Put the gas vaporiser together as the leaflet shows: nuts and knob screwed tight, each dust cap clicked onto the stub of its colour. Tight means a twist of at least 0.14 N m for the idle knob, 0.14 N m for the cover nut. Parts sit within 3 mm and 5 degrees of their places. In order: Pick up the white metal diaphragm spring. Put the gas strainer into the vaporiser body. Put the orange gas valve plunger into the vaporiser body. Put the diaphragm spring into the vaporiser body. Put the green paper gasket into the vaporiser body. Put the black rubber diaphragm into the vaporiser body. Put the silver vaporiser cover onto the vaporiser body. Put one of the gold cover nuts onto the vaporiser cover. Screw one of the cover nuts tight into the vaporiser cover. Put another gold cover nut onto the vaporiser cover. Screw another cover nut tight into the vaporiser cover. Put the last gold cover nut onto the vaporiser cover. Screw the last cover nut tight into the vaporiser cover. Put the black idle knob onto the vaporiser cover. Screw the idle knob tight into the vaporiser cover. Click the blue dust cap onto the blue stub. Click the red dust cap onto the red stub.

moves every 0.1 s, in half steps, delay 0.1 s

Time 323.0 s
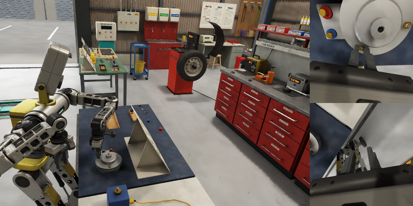C524 R410665440500600500461500408029e362641396 L431706510500600501495501400012e437653581

L499500498500594500500
L499500498500592500506
L499500498500564500500
hold
hold
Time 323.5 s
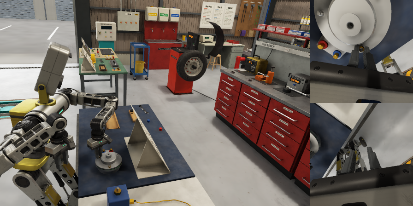C524 R410665440500600500461500408029e362641396 L431706509500600501431501428012e437653581

hold
hold
hold
L500500500500468500500
L501500502500430500500e500500504
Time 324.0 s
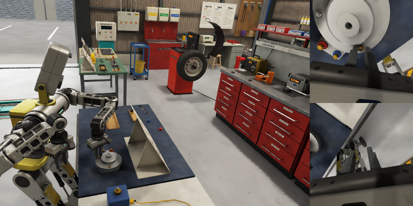C524 R410665440500600500461500408029e362641396 L431706509500600501432501426018e437653581

L501500502500410500500
L498500501500406500500
L498500501500406500500
L501500502500410500500
L501500502500438500500
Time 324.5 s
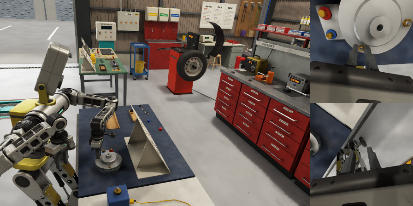C524 R410665440500600500461500408029e362641396 L431706510500600501508501400018e437654581

L500500500500474500500
hold
L500500500500500500491
hold
hold
